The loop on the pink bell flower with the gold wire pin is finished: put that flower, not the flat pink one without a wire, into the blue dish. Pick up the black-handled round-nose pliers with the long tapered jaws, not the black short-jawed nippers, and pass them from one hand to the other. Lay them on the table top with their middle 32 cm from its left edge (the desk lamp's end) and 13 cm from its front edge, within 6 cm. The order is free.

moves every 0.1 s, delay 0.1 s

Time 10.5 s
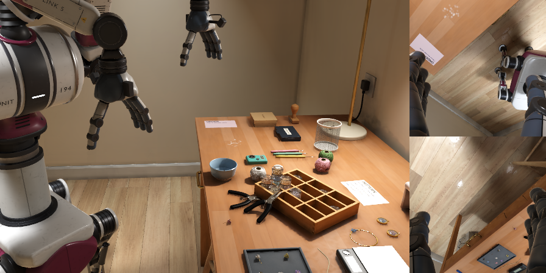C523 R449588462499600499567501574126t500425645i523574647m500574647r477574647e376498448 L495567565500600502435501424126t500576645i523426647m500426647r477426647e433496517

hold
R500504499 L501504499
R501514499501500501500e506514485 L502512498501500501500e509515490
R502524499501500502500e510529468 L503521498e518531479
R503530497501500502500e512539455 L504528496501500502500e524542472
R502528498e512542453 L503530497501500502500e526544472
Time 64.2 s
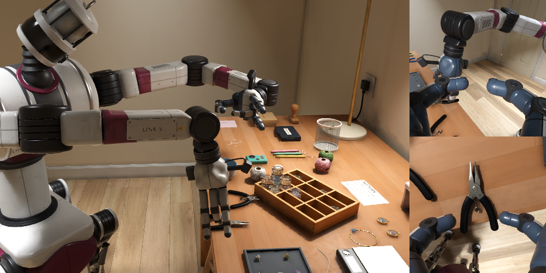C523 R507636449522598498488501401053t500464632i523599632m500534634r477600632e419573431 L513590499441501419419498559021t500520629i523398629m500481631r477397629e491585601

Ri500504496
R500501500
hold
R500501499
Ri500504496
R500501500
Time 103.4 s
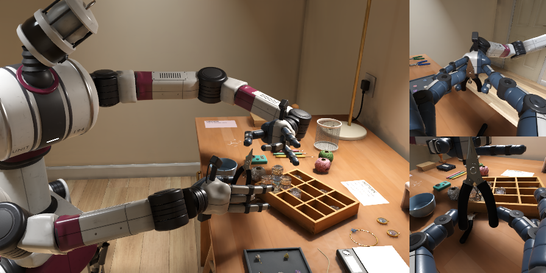C523 R520620454566514574574503433045t500468645i523578645m500530646r477578645e402622414 L531602472439495421421499561031t500525645i523399631m500476647r477397629e505589564

R503495501505496494500 L504502495
R502496502503497495500 L503502496
R501497501502498497500e502497501 L502501497
hold
hold
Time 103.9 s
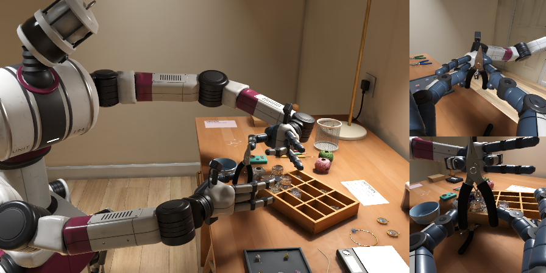C523 R521617454563503578578501437045t500468645i523578645m500530646r477578645e405621417 L533603469439494421421499561031t500525645i523399631m500476647r477397629e506590560

hold
L498500499
L496500497
L495500495500499500500
L495499494500498499500
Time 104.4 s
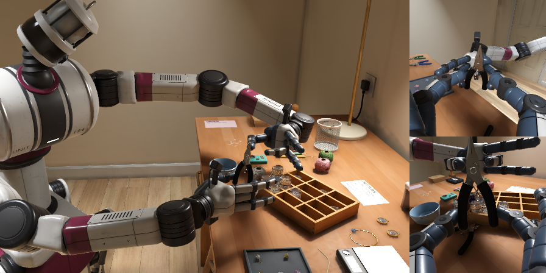C523 R521617454563503578578501437045t500468645i523578645m500530646r477578645e405621417 L532603469439494421421499561031t500525645i523399631m500476647r477397629e506590561

L494499493500498499500
L493499492501498500500
L493499491501498500500
L492499490501498500500
L492499491501498499500
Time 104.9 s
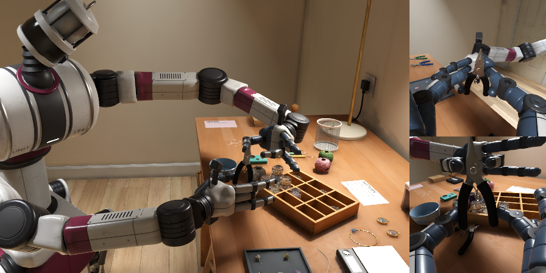C523 R521617454563503578578501437045t500468645i523578645m500530646r477578645e405621417 L528602464442496418418499558031t500525645i523399631m500476647r477397629e505588564

L493499492501498499500
L493498493
L494499494500498500500
L495500495
L497500497501499500500
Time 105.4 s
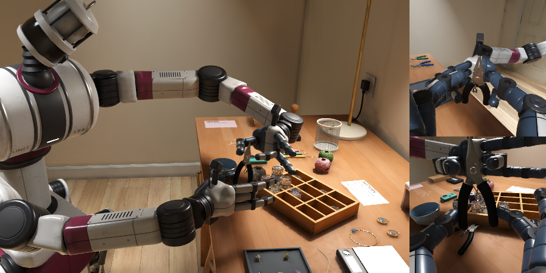C523 R521617454563503578578501437045t500468645i523578645m500530646r477578645e405621417 L525602460445497416416499555031t500525645i523399631m500476647r477397629e505587566

hold
hold
hold
L500501499t500492500i500498498m500508500
Lt500499500m500503500
Lt500495499i500501500m500508498r500504503
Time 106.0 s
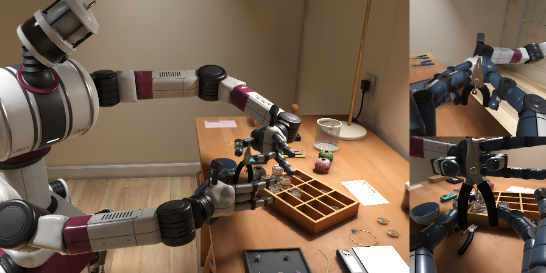C523 R521617454563503578578501437045t500468645i523578645m500530646r477578645e405621417 L524602460445498416416499555029t500524645i523399631m500477647r477397629e505587566

Lt500495500i500498498m500505500r500500501
Lt500495500i500497497
Lm500503501
Lt500496500m500503500r500499499
Lt500497499i500496497m500505498r500501501
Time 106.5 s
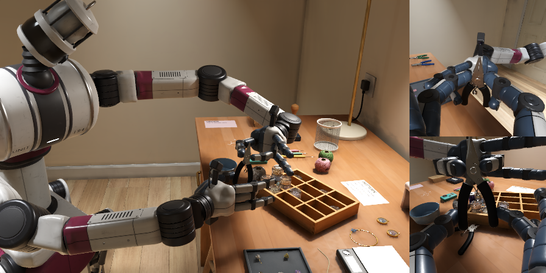C523 R521617454563503578578501437045t500468645i523578645m500530646r477578645e405621417 L524602459445498416416499555014t500517645i523402633m500485647r477398629e505587566

Lt500495499i500500499m500509497r500506505
Lt500495498i500503502
Li500506505r500506505
Li500506505r500506505
Lt500494498i500507505m500509497r500507505
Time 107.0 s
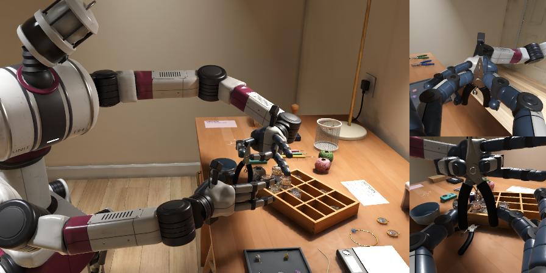C523 R521617454563503578578501437045t500468645i523578645m500530646r477578645e405621417 L524602459445498416416499555010t500515644i523405636m500487646r477404635e505587566

Lt500491497m500514494r500507505
Li500505503m500515494r500507504
Lt500491496i500506504r500507504
Li500507504r500506504
Lr500507503
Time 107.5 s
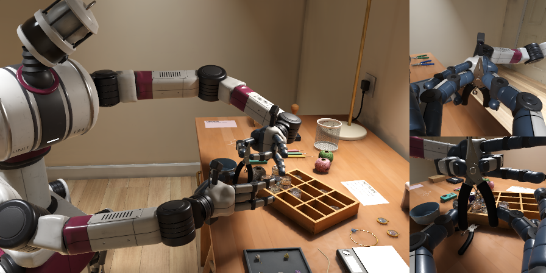C523 R521617454563503578578501437045t500468645i523578645m500530646r477578645e405621417 L524602459445498416416499555009t500514644i523413641m500488646r477414641e505587566

Rt500512497 Lt500491497m500515494r500505502
Rt500496501i500525484m500509503r500524484 Lt500494499i500503501r500502501
Rt500493502r500522486 Lt500503503i500480486m500493504r500478485
Ri500519487r500519487 Lt500502502i500480486m500498502r500479486
Rr500509493 Lt500503501m500495502r500483487
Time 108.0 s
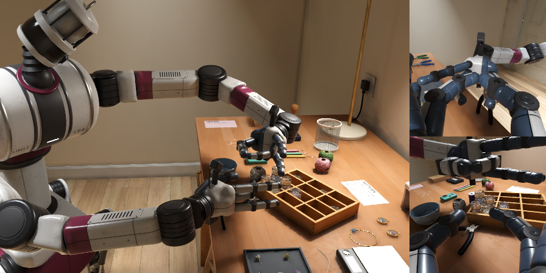C523 R521617454563503578578501437036t500472644i523600631m500526647r477599633e405621417 L524602459445498416416499555000t500511644i523404635m500493645r477404635e505587566

Ri500502498 Lt500501501m500497501r500493494
Rr500502498 Lt500501501m500496501
L501500501t500509501i500499499m500489501
R501501501i500503497 L502500503t500510500m500488500
Rr500502498e501497499 L503499505t500509500
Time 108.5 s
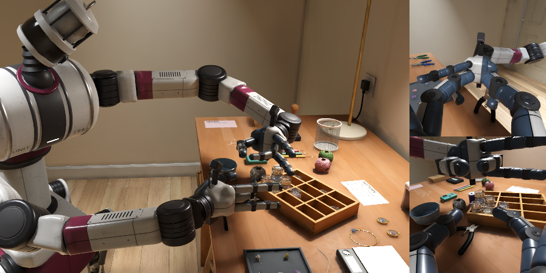C523 R521617454563503578578501437039t500471645i523600632m500527647r477601631e405621417 L524602460445498416416499555012t500516645i523398629m500486647r477398629e505587566

R502501502r500503497 L503497507m500495500
R502500501 L503495509
R502500502 L503494510
R503500501 L504494511
R503500502 L503494511
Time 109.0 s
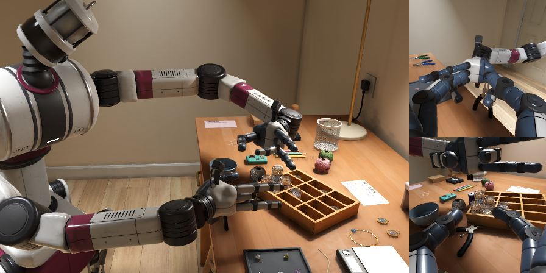C523 R522618455563503578578501437039t500471645i523600631m500527647r477600631e406620418 L526600465445498416416499555025t500522645i523398629m500479646r477398629e504586569

R503500502 L504495511
R503501502 L504495511
R504502502 L505494511
R504501503 L505494511
R504500503 L504494511
